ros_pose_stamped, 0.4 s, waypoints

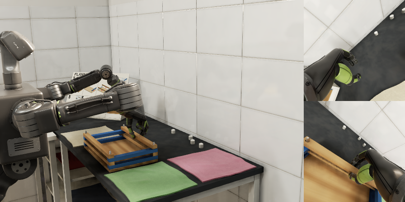R 512 -27 74, 3 0 -100, 100 -3 3, 19, tips 15 30 124, 24 64 125, 7 64 124, -11 43 56, -22 42 51. L 619 288 128, 0 0 -100, -99 14 0, 32, tips 15 -23 124, 23 -70 125, 6 -70 125, -10 -40 66, -21 -39 60. Base. Camera -142 -1356 549, 47 86 -21, 87 -49 -3
right_pose: {position: {x: 0.5123, y: -0.0274, z: 0.0742}, orientation: {x: 0.717, y: 0.697, z: 0.011, w: 0.013}}
right_gripper: {position: 0.0190}
right_thumb: {thumb_x: 0.0151, thumb_y: 0.0296, thumb_z: 0.1243}
right_index: {index_x: 0.0235, index_y: 0.0636, index_z: 0.1252}
right_middle: {middle_x: 0.0066, middle_y: 0.0638, middle_z: 0.1245}
right_ring: {ring_x: -0.0105, ring_y: 0.0432, ring_z: 0.0555}
right_little: {little_x: -0.0220, little_y: 0.0415, little_z: 0.0508}
left_pose: {position: {x: 0.6195, y: 0.2882, z: 0.1282}, orientation: {x: 0.655, y: -0.756, z: 0.002, w: 0.001}}
left_gripper: {position: 0.0324}
left_thumb: {thumb_x: 0.0150, thumb_y: -0.0229, thumb_z: 0.1242}
left_index: {index_x: 0.0235, index_y: -0.0704, index_z: 0.1255}
left_middle: {middle_x: 0.0059, middle_y: -0.0702, middle_z: 0.1249}
left_ring: {ring_x: -0.0097, ring_y: -0.0402, ring_z: 0.0661}
left_little: {little_x: -0.0214, little_y: -0.0387, little_z: 0.0598}
base: {forward: 0.0000, left: 0.0000, turn_left: 0.000}

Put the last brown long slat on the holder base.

right_pose: {position: {x: 0.5271, y: -0.0493, z: 0.1075}, orientation: {x: 0.717, y: 0.697, z: 0.011, w: 0.014}}
right_gripper: {position: 0.0350}
right_thumb: {thumb_x: 0.0151, thumb_y: 0.0219, thumb_z: 0.1243}
right_index: {index_x: 0.0236, index_y: 0.0719, index_z: 0.1252}
right_middle: {middle_x: 0.0066, middle_y: 0.0722, middle_z: 0.1245}
right_ring: {ring_x: -0.0100, ring_y: 0.0406, ring_z: 0.0597}
right_little: {little_x: -0.0211, little_y: 0.0389, little_z: 0.0549}
left_pose: {position: {x: 0.6190, y: 0.2885, z: 0.1286}, orientation: {x: 0.655, y: -0.756, z: 0.002, w: 0.001}}
left_gripper: {position: 0.0326}
left_thumb: {thumb_x: 0.0152, thumb_y: -0.0229, thumb_z: 0.1242}
left_index: {index_x: 0.0234, index_y: -0.0703, index_z: 0.1255}
left_ring: {ring_x: -0.0098, ring_y: -0.0402, ring_z: 0.0655}
left_little: {little_x: -0.0212, little_y: -0.0386, little_z: 0.0598}
